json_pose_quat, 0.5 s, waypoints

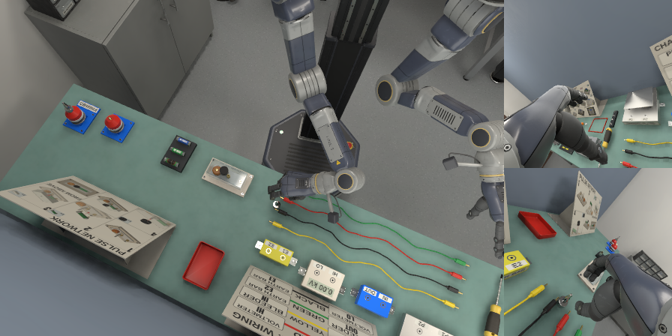R 464 -108 109, 4 -29 -96, 14 -95 29, 46, tips 15 16 124, 23 77 125, 6 77 126, -10 40 66, -21 39 59. L 505 383 322, 46 19 -87, -80 -33 -50, 96, tips 15 12 123, 21 -106 124, 4 -106 125, -13 -107 122, -28 -104 102. Base. Camera 768 -118 1181, -33 -9 -94, -23 97 -2
{"right": {"position": [0.464, -0.108, 0.109], "rotation": [0.147, 0.986, 0.075, 0.009], "gripper": 0.046, "thumb": [0.015, 0.016, 0.124], "index": [0.023, 0.077, 0.125], "middle": [0.006, 0.077, 0.126], "ring": [-0.010, 0.040, 0.066], "little": [-0.021, 0.039, 0.059]}, "left": {"position": [0.505, 0.383, 0.322], "rotation": [0.216, -0.802, 0.538, -0.144], "gripper": 0.096, "thumb": [0.015, 0.012, 0.123], "index": [0.021, -0.106, 0.124], "middle": [0.004, -0.106, 0.125], "ring": [-0.013, -0.107, 0.122], "little": [-0.028, -0.104, 0.102]}, "base": [0.000, 0.000, 0.000]}

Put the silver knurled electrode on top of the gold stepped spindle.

{"right": {"position": [0.464, -0.100, 0.105], "rotation": [0.136, 0.988, 0.074, 0.007], "thumb": [0.015, 0.017, 0.125], "middle": [0.006, 0.077, 0.125]}, "left": {"position": [0.505, 0.382, 0.323], "rotation": [0.216, -0.802, 0.538, -0.143]}}
